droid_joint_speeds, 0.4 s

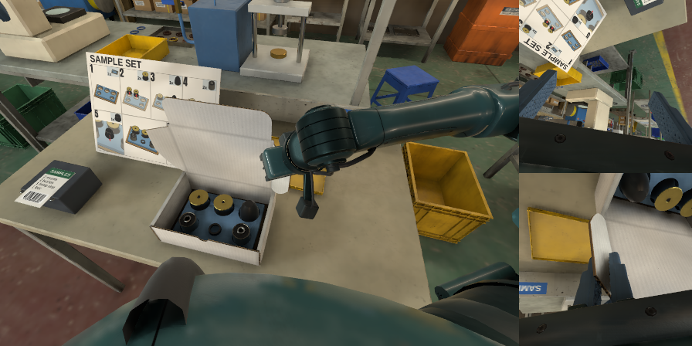R joints 82 53 -92 138 -131 86 -93, 406 -166 187, 54 0 -84, 0 100 0, 11. L joints 118 46 -89 95 -104 92 -119, 562 263 456, 60 18 -78, -27 96 1, 110. Torso joints 447. Base. Head -17 49. Camera 104 -23 552, 63 -20 -75, -30 -96 0

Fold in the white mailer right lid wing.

[0.00, 0.01, 0.00, 0.00, 0.00, -0.01, 0.00, 0.64, 0.00, 0.00, 0.00, 0.00, 0.00, 0.00, 0.00, 0.00, 0.000, 0.000, 0.000, 0.000, 0.00, 0.00]
